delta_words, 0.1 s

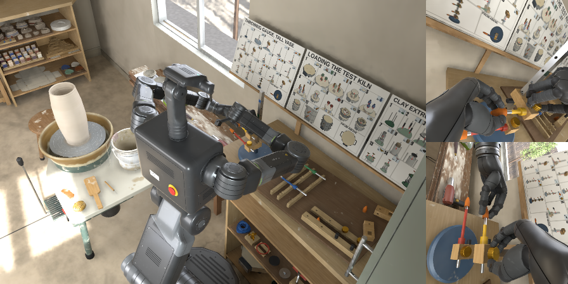R 176 1123 1327, 45 89 0, 0 0 100, 18, tips 15 30 124, 24 64 125, 7 62 125, -10 42 56, -22 42 51. L 126 1157 1413, 46 37 -81, -87 0 -49, 9, tips 15 -34 125, 23 -59 125, 6 -57 126, -10 -42 59, -21 -40 54. Base. Camera 1315, 0 67 74, 100 0 0

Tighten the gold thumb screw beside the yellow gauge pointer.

R near 1 tipaway 0 close 16t502519494i498489497m499490496r500500500l501499500 L right 1 near 2 close 9t501483494i499507497m500508496r500500500l501501500 B500500500
